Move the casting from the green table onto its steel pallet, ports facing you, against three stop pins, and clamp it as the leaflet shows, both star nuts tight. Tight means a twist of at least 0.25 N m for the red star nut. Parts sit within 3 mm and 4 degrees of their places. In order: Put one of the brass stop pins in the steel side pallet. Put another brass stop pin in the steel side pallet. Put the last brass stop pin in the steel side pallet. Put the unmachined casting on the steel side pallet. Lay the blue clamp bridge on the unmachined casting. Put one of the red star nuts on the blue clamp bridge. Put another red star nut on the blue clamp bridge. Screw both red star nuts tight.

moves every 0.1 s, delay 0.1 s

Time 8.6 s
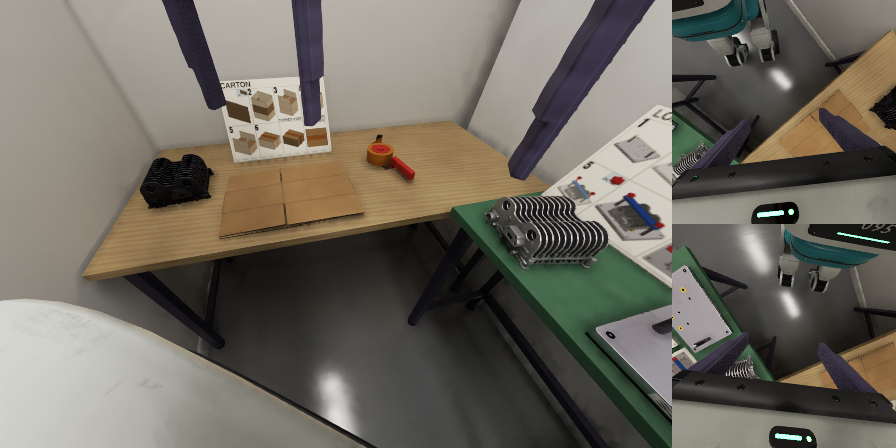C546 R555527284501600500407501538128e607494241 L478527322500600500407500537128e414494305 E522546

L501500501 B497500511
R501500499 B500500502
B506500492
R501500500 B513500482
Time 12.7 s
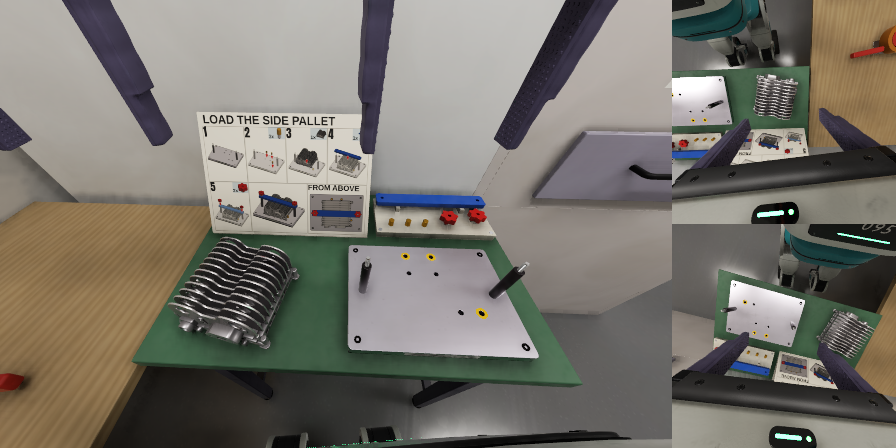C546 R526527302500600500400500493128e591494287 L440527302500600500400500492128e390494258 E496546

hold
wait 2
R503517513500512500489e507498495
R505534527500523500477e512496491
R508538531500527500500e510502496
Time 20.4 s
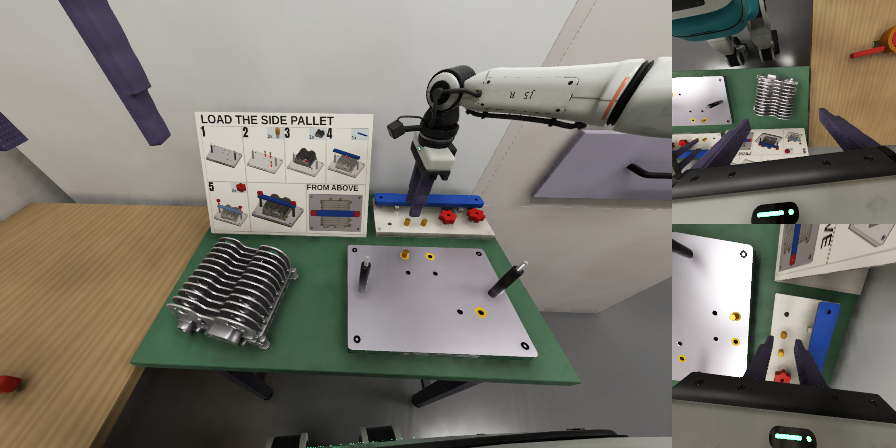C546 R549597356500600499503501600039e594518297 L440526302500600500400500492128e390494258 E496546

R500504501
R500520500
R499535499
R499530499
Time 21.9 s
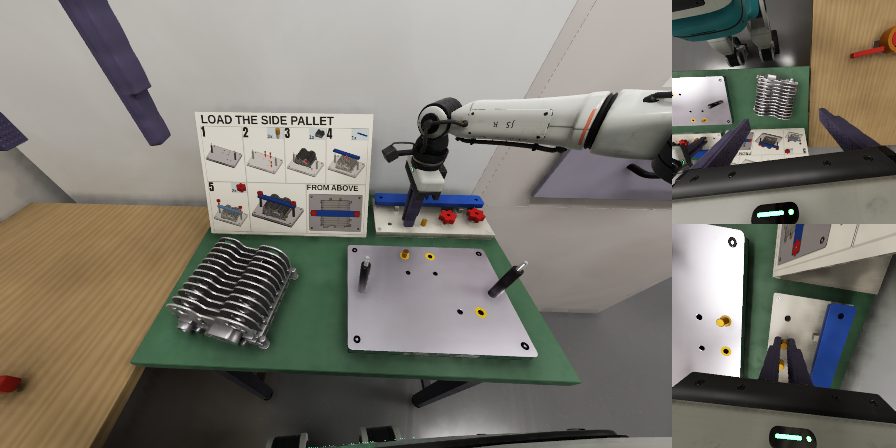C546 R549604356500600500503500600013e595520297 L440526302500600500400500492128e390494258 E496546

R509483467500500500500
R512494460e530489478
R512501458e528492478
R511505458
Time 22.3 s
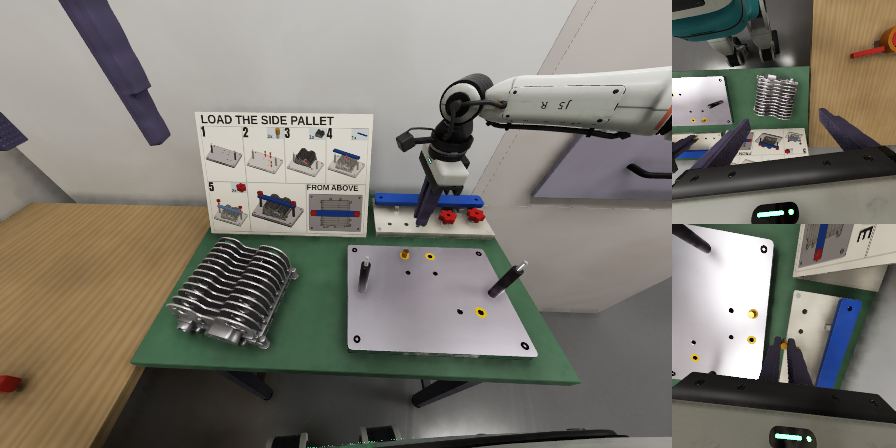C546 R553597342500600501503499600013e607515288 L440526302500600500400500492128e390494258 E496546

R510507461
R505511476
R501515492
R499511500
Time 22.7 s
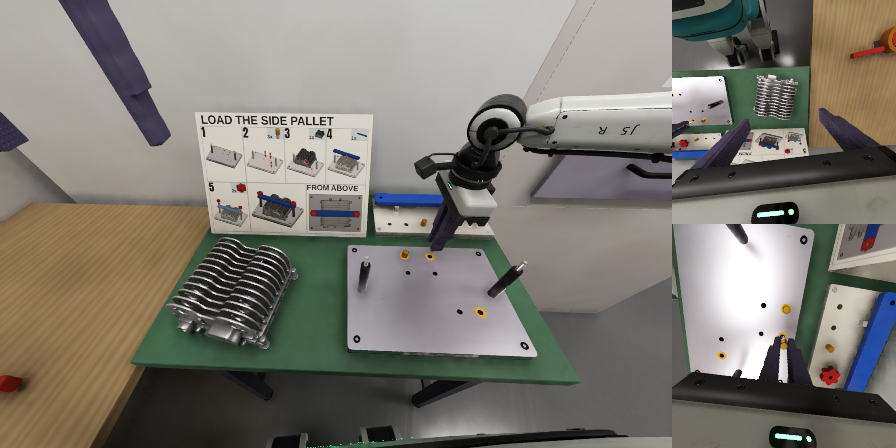C546 R556601329500600500503500600013e614517283 L440526302500600500400500492128e390494258 E496546

R499504501
R500500500
hold
hold
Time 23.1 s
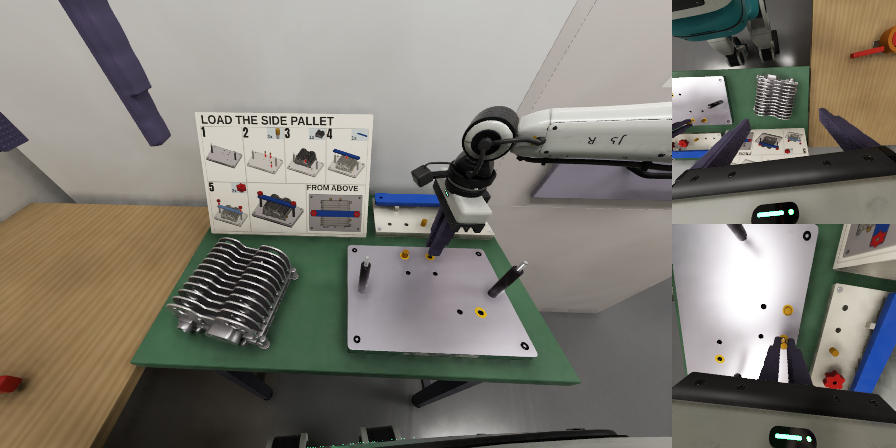C546 R556603329500600500503500600013e614518283 L440527302500600500400500492128e390494258 E496546

R500500499
R501501499
R501505500
R500508500
R500506500
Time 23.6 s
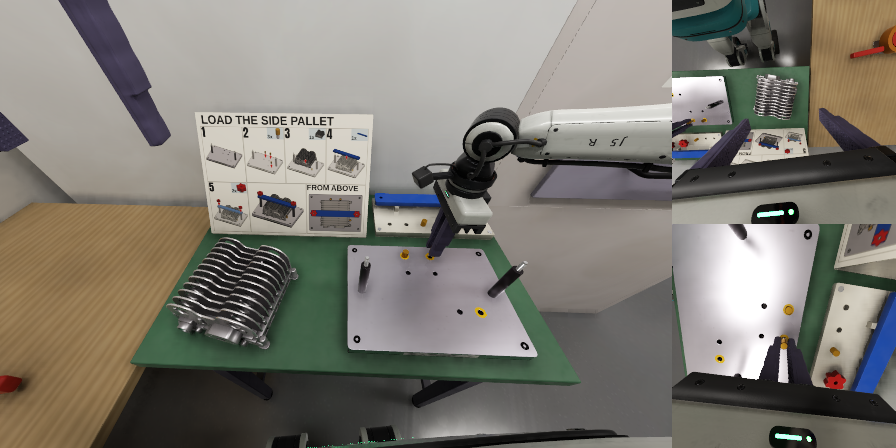C546 R557605328500600499503501600013e614519284 L440527302500600500400500492128e390494258 E496546

hold
hold
R499505500
R499510500500500500514
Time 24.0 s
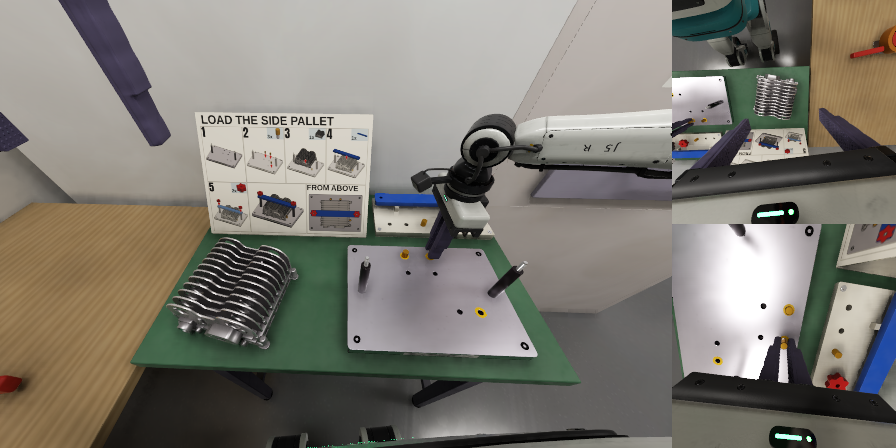C546 R557606329500600500503500600013e614519284 L440527302500600500400500492128e390494258 E496546

R500507500500500500512
R500502500
hold
hold
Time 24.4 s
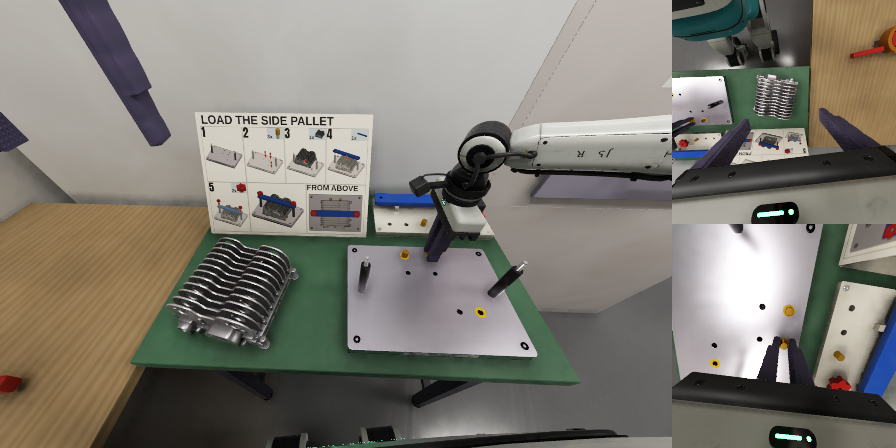C546 R557609328500600500503500600025e613520284 L440527302500600500400500492128e390494258 E496546

hold
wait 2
R500479507500500500510
R501461515500500500512e495484499
R504470531e487487507
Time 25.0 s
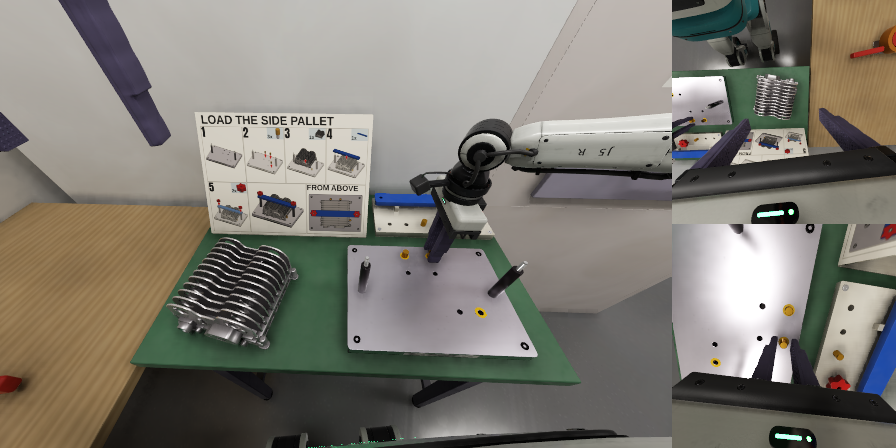C546 R557602331500600500503500600025e613516284 L440527302500600500400500492128e390494258 E496546

R507490547500500500513
R507498553
R506497549
R503498530
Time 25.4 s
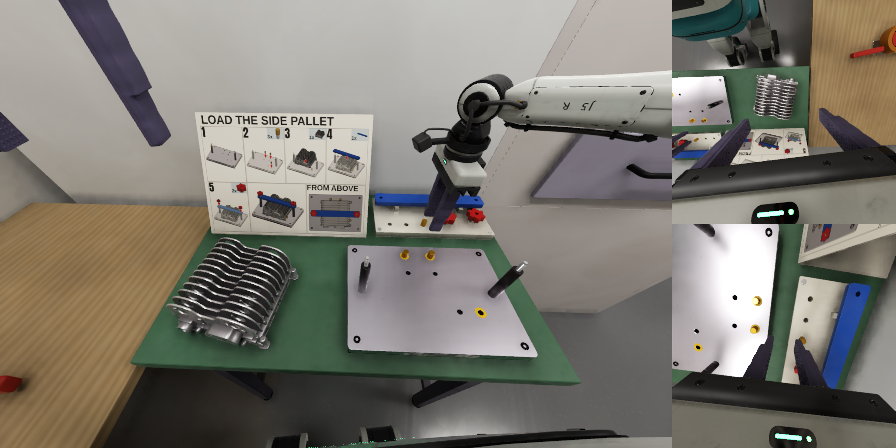C546 R559597350500600499503501600039e602518292 L440527302500600500400500492128e390494258 E496546

R501500510
hold
hold
R501519501
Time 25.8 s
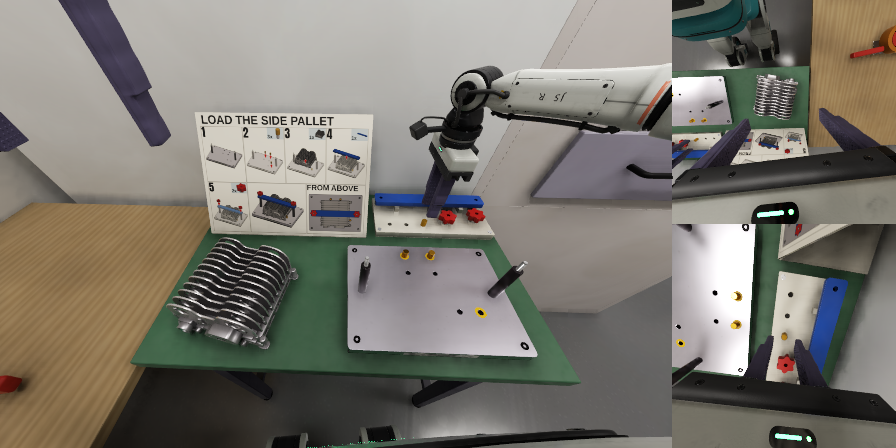C546 R560596355500600499503501600039e601518293 L440527302500600500400500492128e390494258 E496546

R501537500
R501532499
R501516500500500500461
R500506500
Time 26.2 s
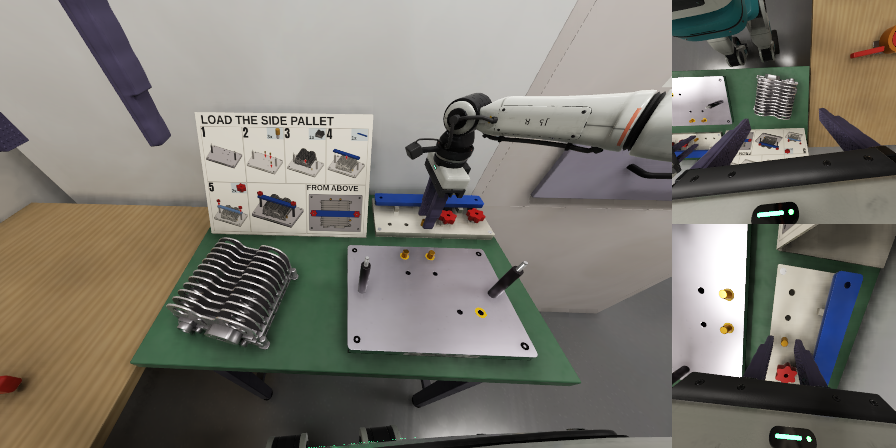C546 R560607355500600499503501600039e601523294 L440527302500600500400500492128e390494258 E496546

R500503500
hold
hold
hold
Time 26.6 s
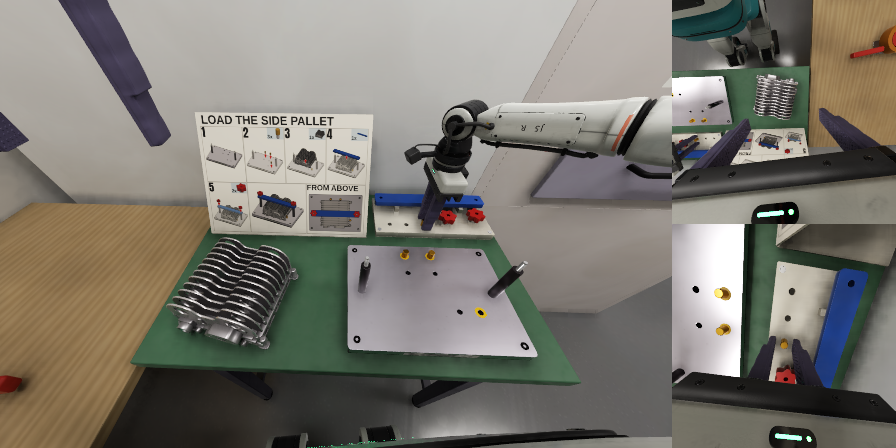C546 R560609355500600499503501600014e601524295 L440527302500600500400500492128e390494258 E496546

hold
R500500500
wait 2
R500482500
R500467498
R503472481e514482486
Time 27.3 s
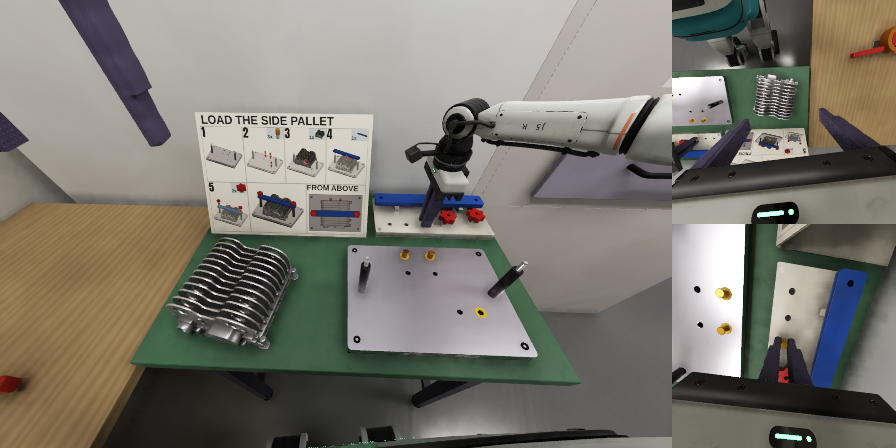C546 R560604355500600500503500600013e602521293 L440527302500600500400500492128e390494258 E496546

R506486463
R509494456
R509497455
R509499455
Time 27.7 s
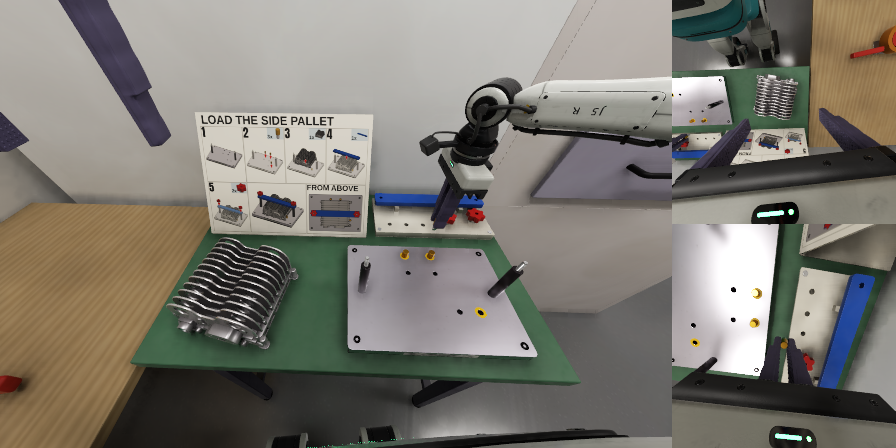C546 R563598340500600500503500600013e614517282 L440527302500600500400500492128e390494258 E496546

R509502455
R510504455e524504472
R509504455e523506471
R509503455e522510470
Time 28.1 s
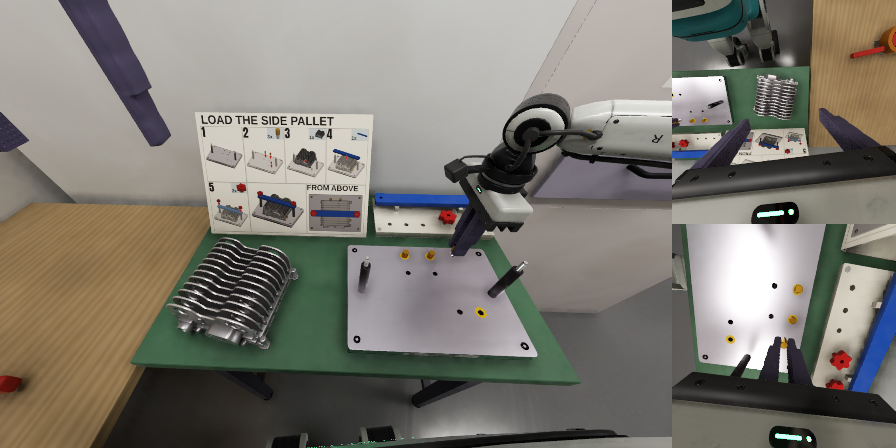C546 R567599320500600500503500600013e625519270 L440527302500600500400500492128e390494258 E496546

R509503454e520511469
R508502454
R507503458
R505508474
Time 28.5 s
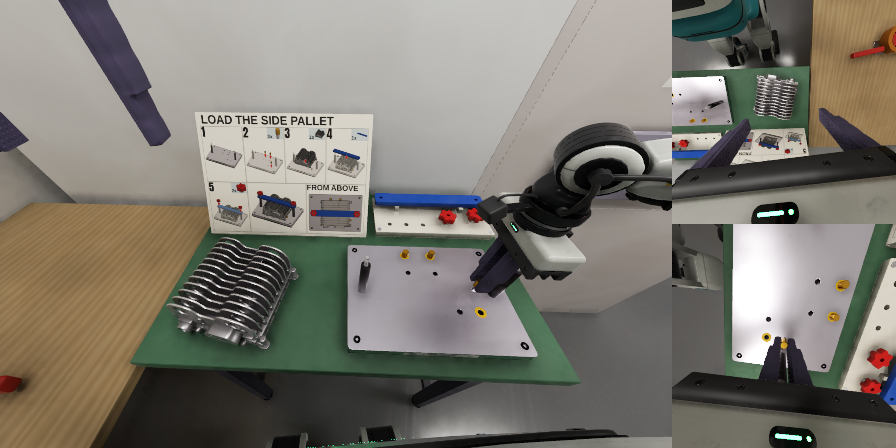C546 R571600300500600500503500600013e634526255 L440526302500600500400500492128e390494258 E496546

R502512492
R500509499
hold
hold
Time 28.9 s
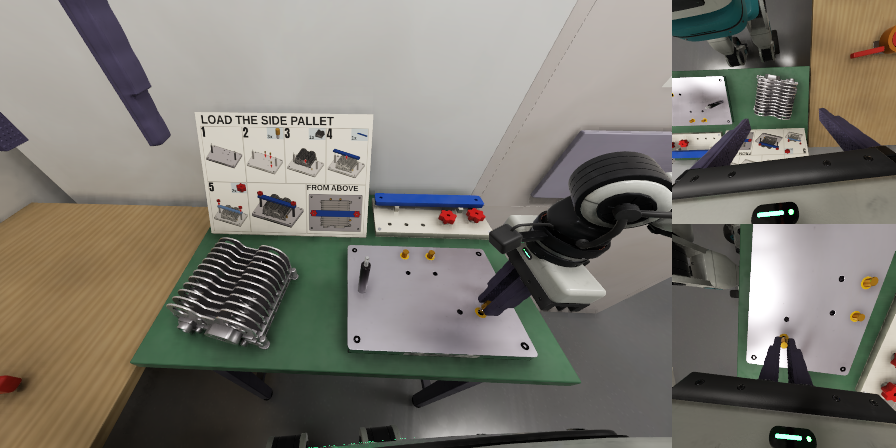C546 R572603295500600499503501600013e635527254 L440527302500600500400500492128e390494258 E496546

hold
R500501500
R500504500
R500507500
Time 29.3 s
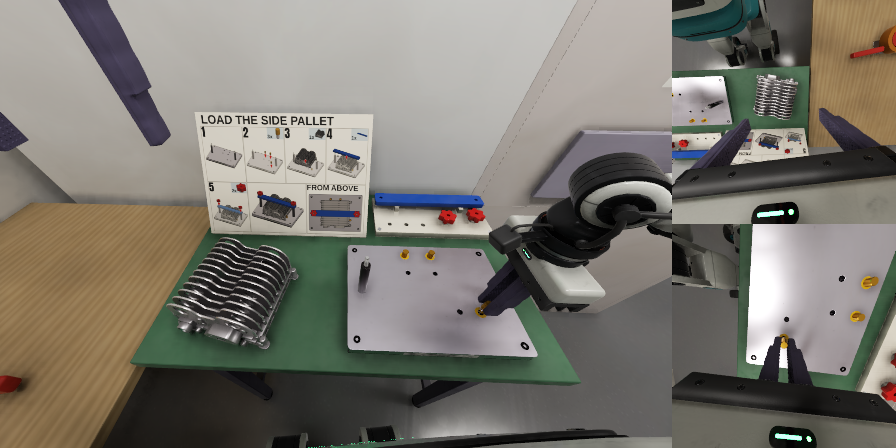C546 R572604295500600499503501600013e635528254 L440526302500600500400500492128e390494258 E496546

R500505500
hold
hold
R500505500
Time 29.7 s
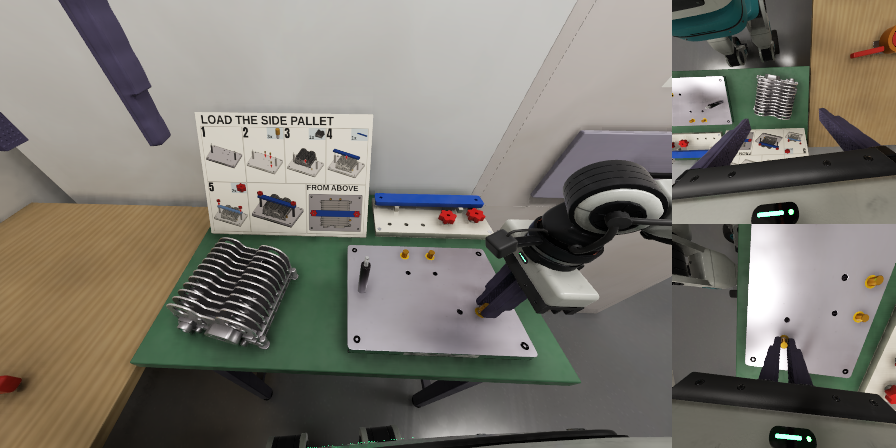C546 R572605295500600499503501600013e635528255 L440526302500600500400500492128e390494258 E496546

R500510500501500500515
R500507500500500500512
R500502500
hold
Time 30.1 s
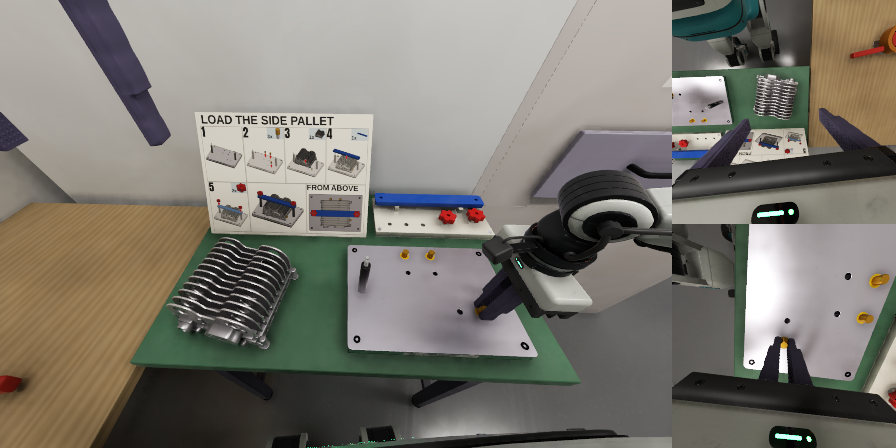C546 R572608295500600499503501600025e634529255 L440526302500600500400500492128e390494258 E496546

hold
hold
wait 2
R497477500500500500512 L498514504500493499500e495501495
R492456501501500501519 L496528508499487497500e491505493
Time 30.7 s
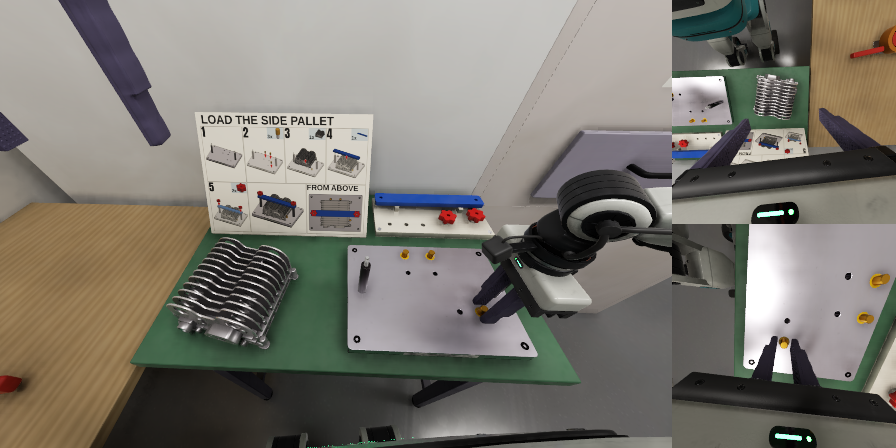C546 R572607295500600499503501600025e634528255 L440527303500600500400500491128e389494257 E496546

R477457503501499501500 L494533509499485497500e489510496
R463466505500499502526e482475530 L494534510499485497500e489513499
R456471506500499502500 L495534511498485497500
R455473505500499503519 L495533510498485497500
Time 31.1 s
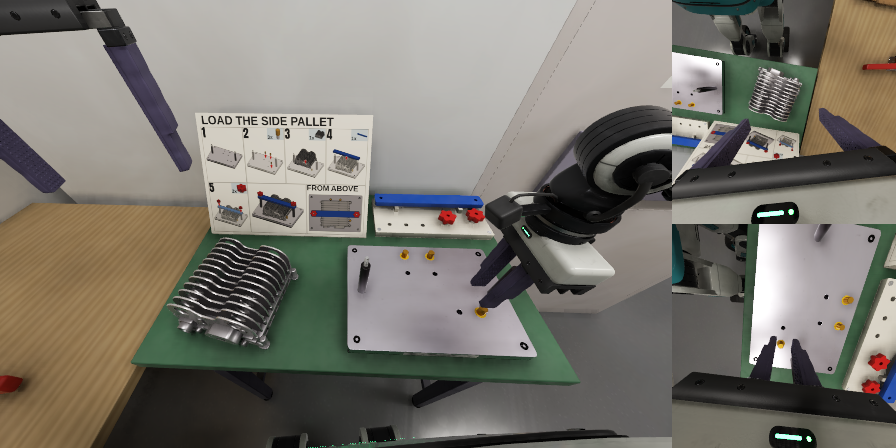C546 R560589297498600501502499600049e628518265 L437542307505600499405504468128e385500256 E496546

R455472506500498503500 L495532509499485497500
R455472507500498503509 L494532510499485497500
R453477508501499503500e467474523 L494532511498485497500
R451483509501499504512e465477522 L495532511498485497497e495511501
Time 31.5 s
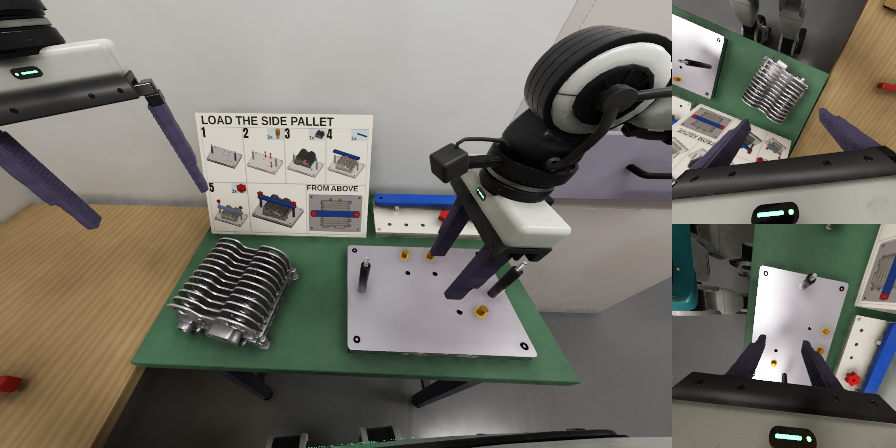C546 R540577299495600501500499600067e613506278 L435557311509600497416507447128e381506257 E496546

R450491509501499504500e463484523 L495533511498485497500e496510501
R449498508501499504513e461490523 L495533511498485497500
R448500508501498504500e460493522 L494532510497485498507
R447501509501498504512e458495520 L494532510497485498500
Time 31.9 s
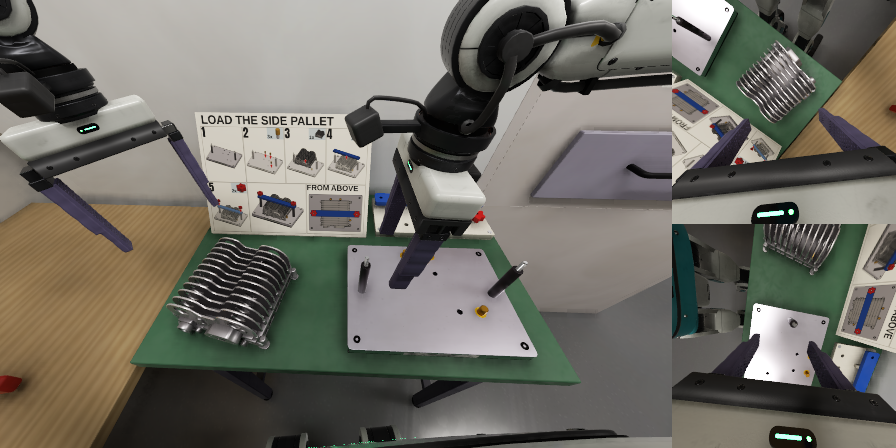C546 R517573303490600502498498600092e595499288 L433572316515599496431507428125e379511258 E496546

R447502509502499504500 L495532510497485497500
R447504509502499504511 L495530509498486498500
R449511510501498504500 L497518506499492499500
R452519510501499504509 L499506502
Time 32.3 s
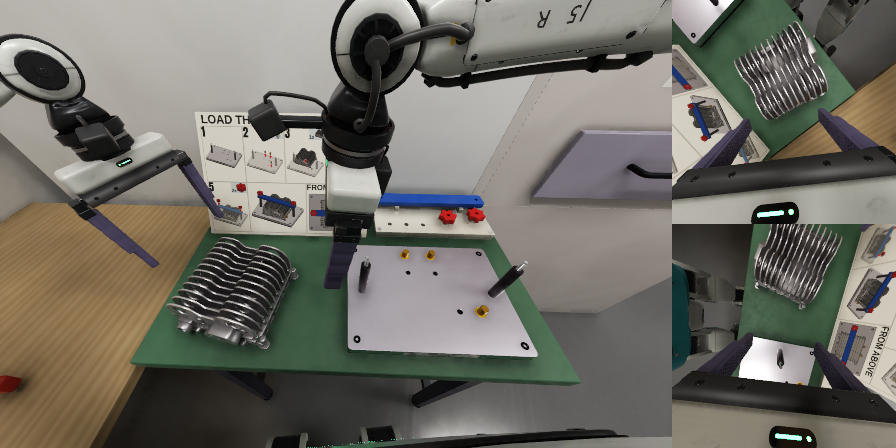C546 R493575307486599503496496600115e575500296 L430585320518598495448505415125e379516259 E496546

R455526510502499504500
R461528508502499503500e465513509
R477518505e479507504
R493506503
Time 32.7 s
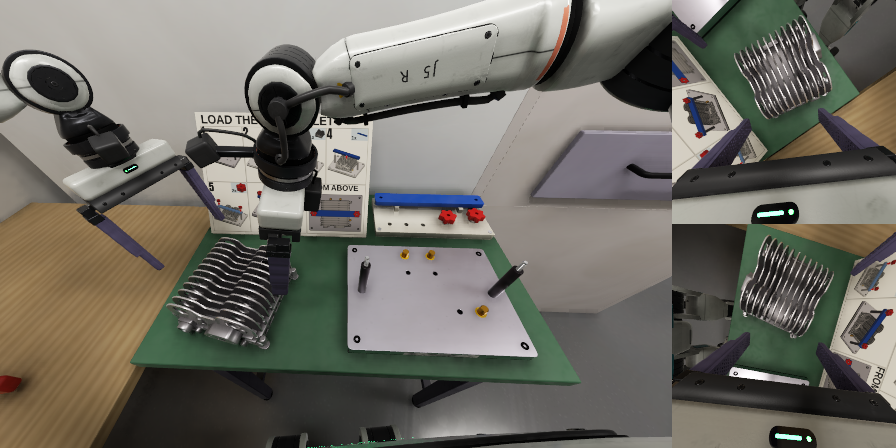C546 R475585310482598504495495600124e560505299 L430586320519598495448506414125e379516259 E496546

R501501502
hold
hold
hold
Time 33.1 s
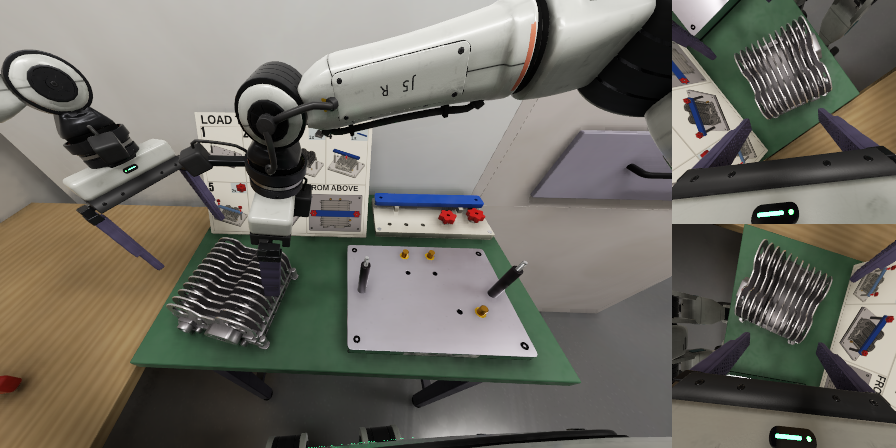C546 R474586310481598504495494600124e560505299 L430585320519598495448506415125e379516259 E496546

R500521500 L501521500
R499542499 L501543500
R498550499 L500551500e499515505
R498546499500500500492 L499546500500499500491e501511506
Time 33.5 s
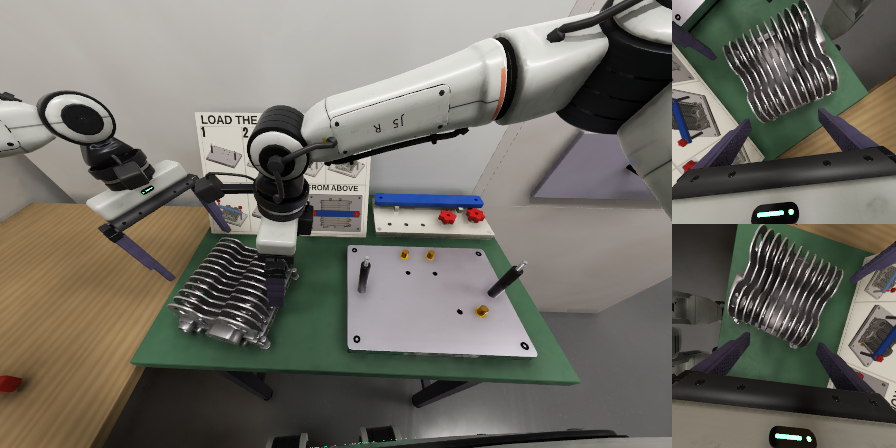C546 R474600310482598504495495600124e558511302 L430601320519598495448505414125e378521261 E496546

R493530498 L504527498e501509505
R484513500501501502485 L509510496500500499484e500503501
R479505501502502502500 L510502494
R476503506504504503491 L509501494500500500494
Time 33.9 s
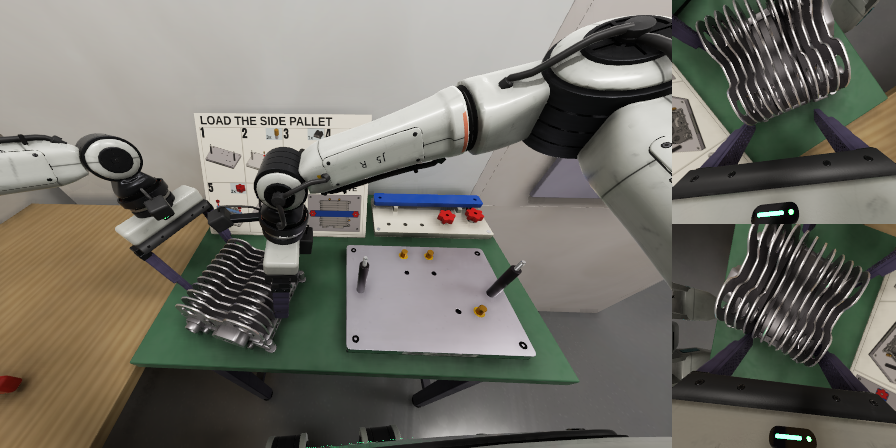C546 R473607308485599500490498600114e554516304 L433608319519598495449506414110e378523263 E496546

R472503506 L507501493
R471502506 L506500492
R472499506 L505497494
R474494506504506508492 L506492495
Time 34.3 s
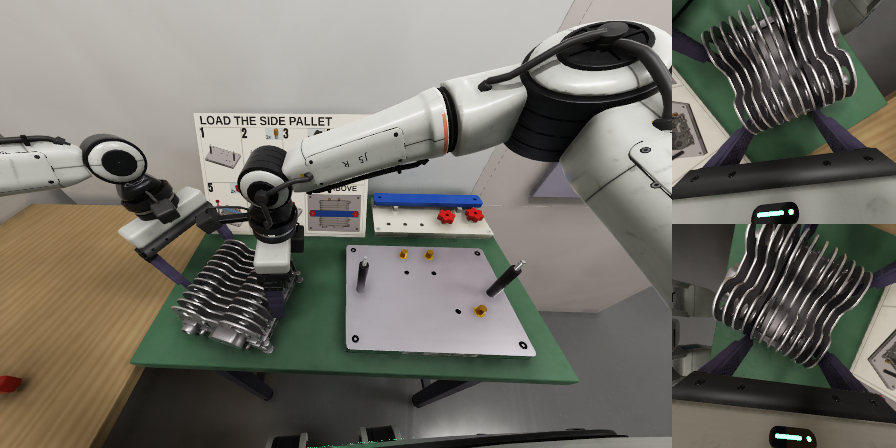C546 R472607308488599500488499599112e550517303 L434607318516599496449505414105e378522263 E496546

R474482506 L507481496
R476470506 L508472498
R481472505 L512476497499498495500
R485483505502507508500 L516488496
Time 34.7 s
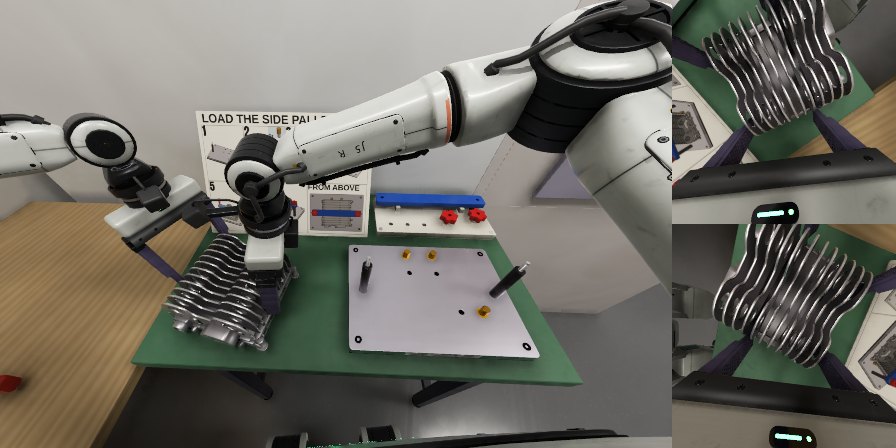C546 R470602308487599502489496599112e551513302 L433600318514599496445505416105e379519262 E496546

R486489506 L516495496
hold
R486486505 L516493495
R496471505501505508500 L525476494498494495500
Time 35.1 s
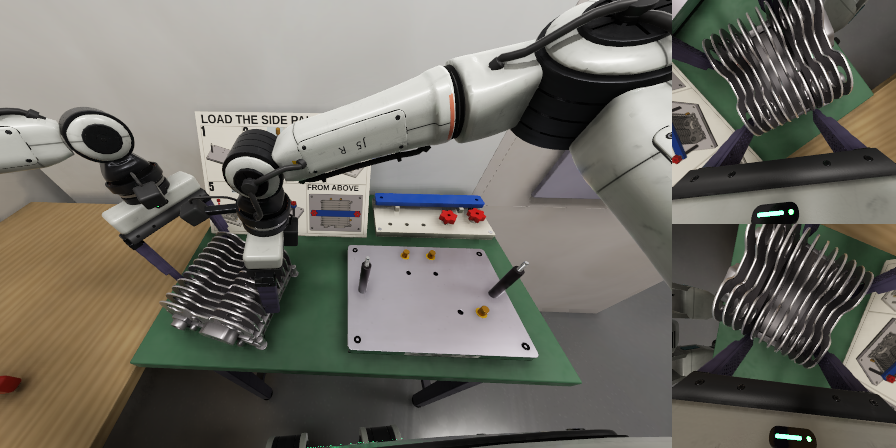C546 R471601308488599503489496599112e551513301 L434599318514599497445505417105e379519262 E496546

R508454505501504508500 L536458493498492495500e509482504
R515445505501503508500e536475492 L543450492498491495500e512477506
R517446505500503507500e536477490 L544452493498492494500e514478507
R519450506501503507500 L546458493498492494500
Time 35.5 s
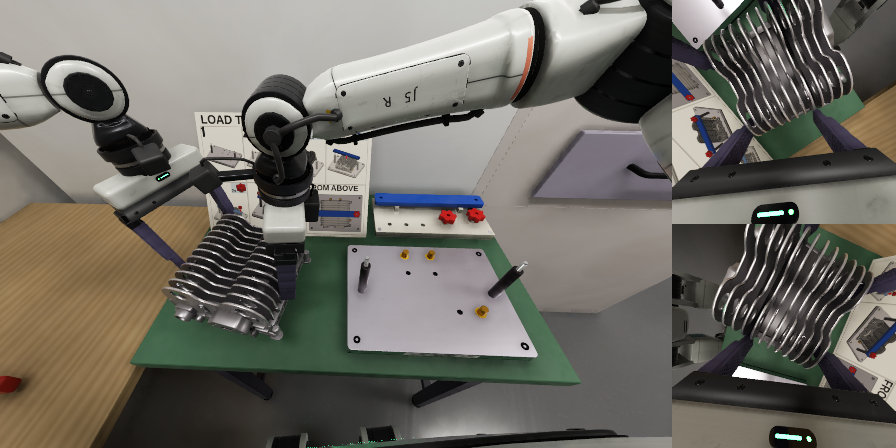C546 R482584309487599502484496599112e565504299 L445582317514599497449505414106e384510264 E496546

R524455506501503507500 L551464493498492494500
R530461505501504508500 L557469493498492494500
R533468504501504508500 L561474494498492494500
R535476504501504507500 L563481494498492494500e532482517
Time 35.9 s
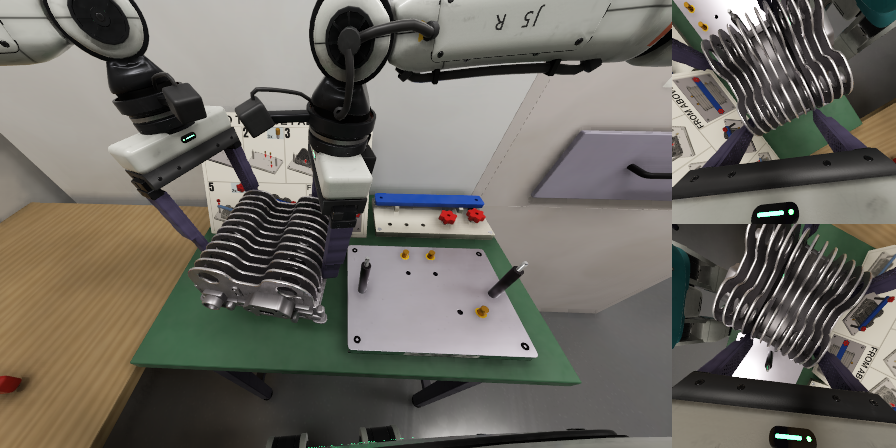C546 R501571309487599501479497598112e584502294 L463570316514599497453504412106e395502271 E496546

R536482504501504507500 L564488494499492494500e535483516
R538486505501504507500 L567492493499492494500
R539488506501504507500e547510475 L569493493499492494500
R539490506501504507500e544511473 L570495494498492493500
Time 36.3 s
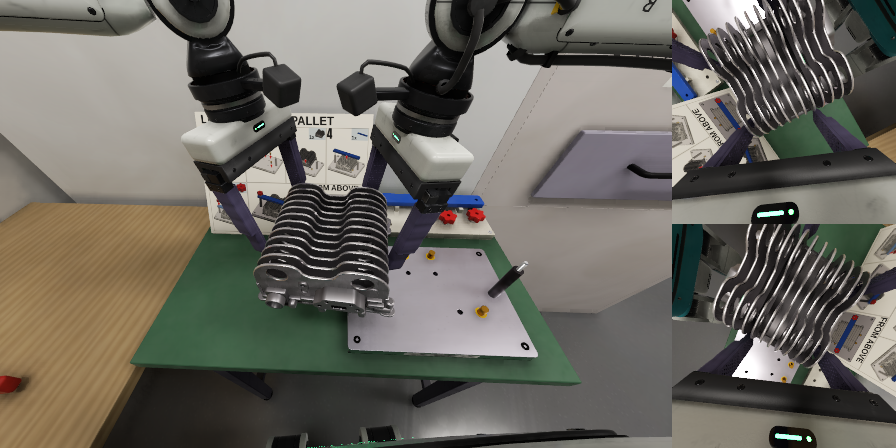C546 R523569310487599500474497597112e604505286 L486568314513599499457504410106e412496278 E496546

R539491504501505507500e542515472 L570495494498492493500
R539491504501505507500e540517470 L571494494499492493500
R540493504502505507500e536518468 L572493493499492492500
R540494504502505507500e532519467 L572493494498492492500
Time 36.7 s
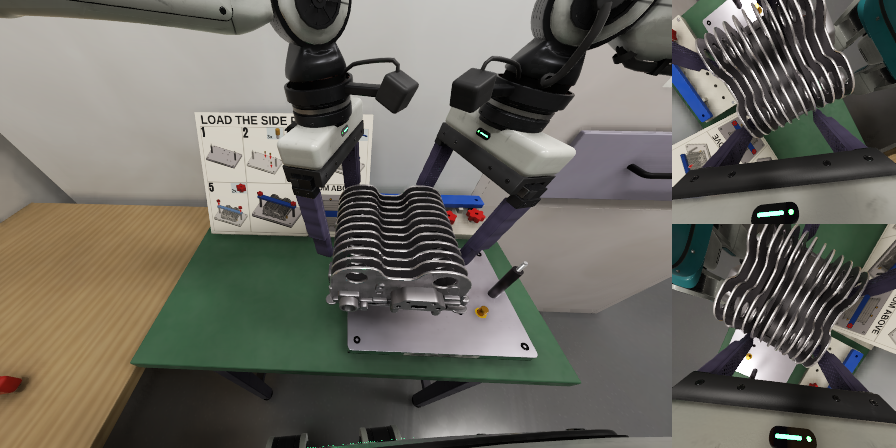C546 R547569311487599499470497595112e620513273 L509569314512599499460504408106e432494283 E496546

R537496504501505507500e527519469 L569495495498492492500
R525504503 L557505496499492491500
R510515502 L542516496
R496528502 L528529497
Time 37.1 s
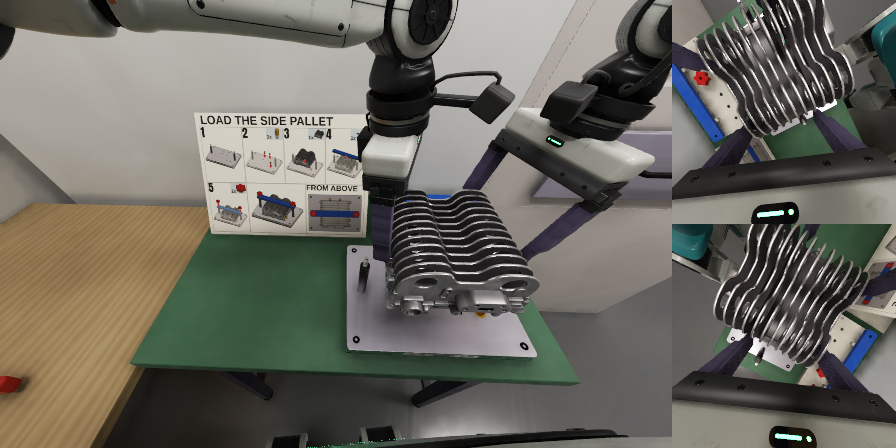C546 R564574311486599499468496595112e629521263 L526574313512599500462504408106e448498286 E496546

R489537502 L521538497
R487542501 L518542496e503518509
R486540500 L518540495e504516507
R485530500 L518531495
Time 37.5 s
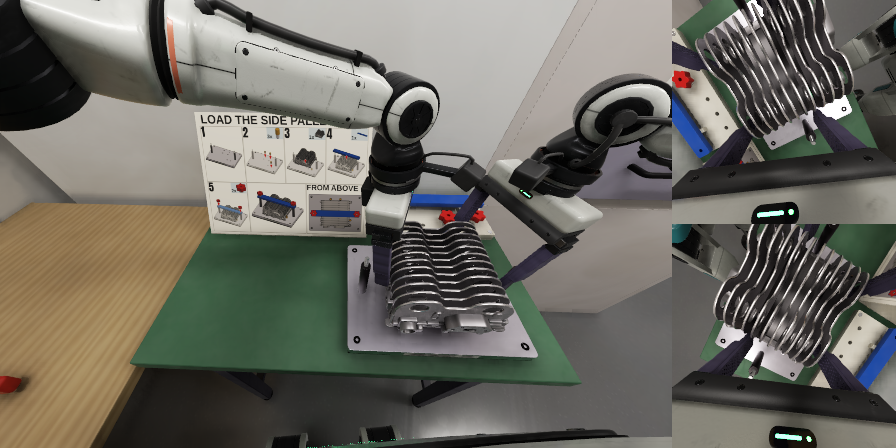C546 R565594311486599499468496595112e631527262 L527594313513599500462505408106e450505290 E496546

R485519502 L518519496
R485506502 L518506497
hold
hold
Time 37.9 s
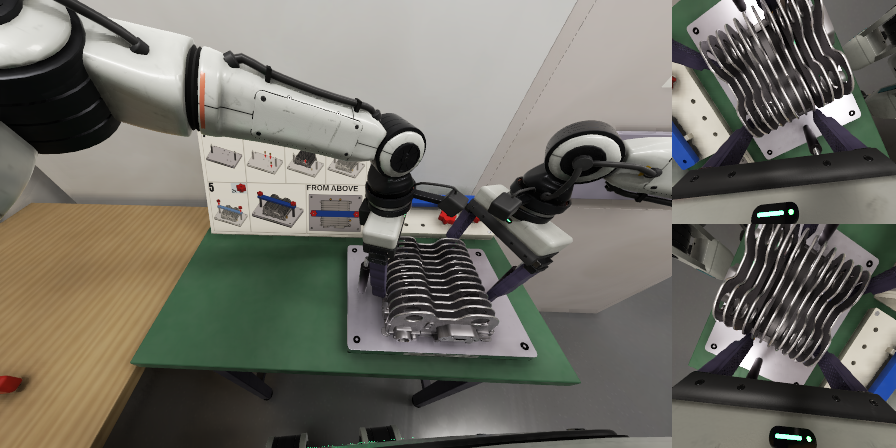C546 R565601311487599499469497595111e631529263 L527600313513599499462504408106e451509291 E496546

R486498503 L519503498
R488501505 L521506500
R490501508 L523506503
R493501511 L526503506
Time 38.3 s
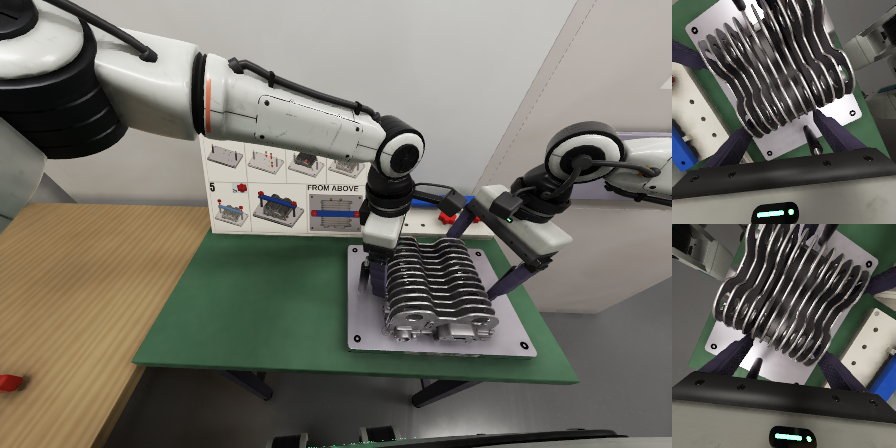C546 R566601312485599497469498595111e632530263 L528602314514599498462503408106e452511293 E496546

R494501513502505506504 L527499507
R495500513 L525498505501492493500
R493500511504506505504 L523497504
hold
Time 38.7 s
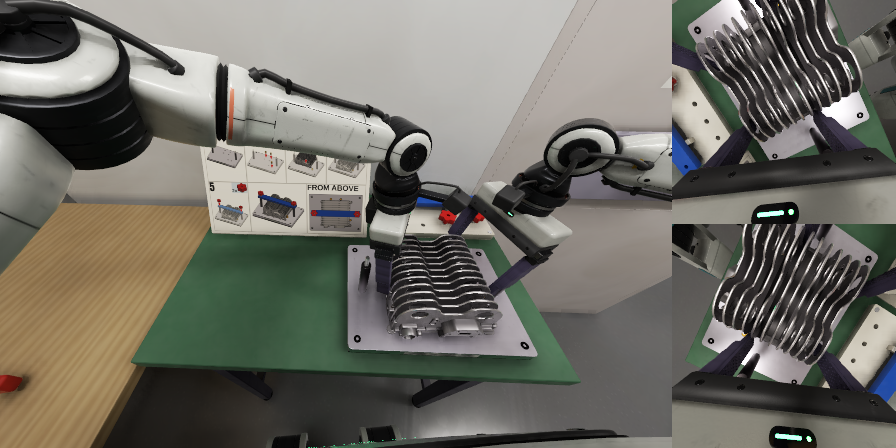C546 R568601314485599496468499595109e631530264 L530602317512599498462503408106e455512292 E496546

hold
hold
hold
hold
R495500504504506505514 L511498498500493492510
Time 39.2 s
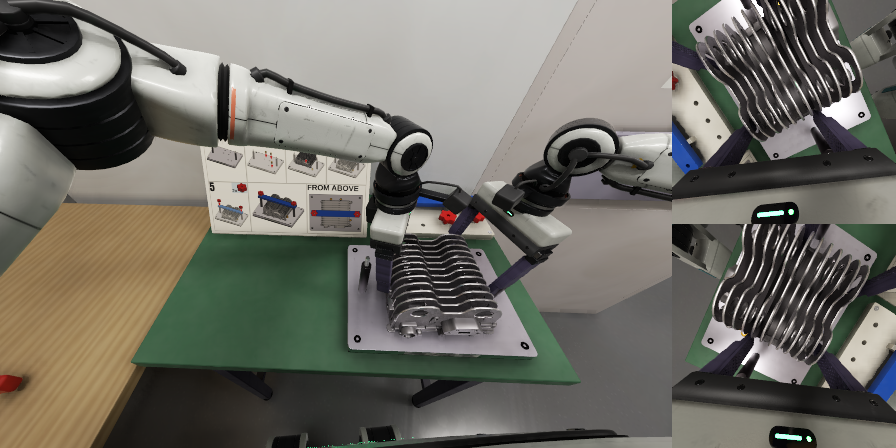C546 R568601315485599496469499595109e631530264 L530602317512599498462503408106e455512292 E496546

R500501503504506505515 L502499498500493492518
R505500504 L497498500
R509495505 L494494502
R507474505e504494490 L494475503e488485495
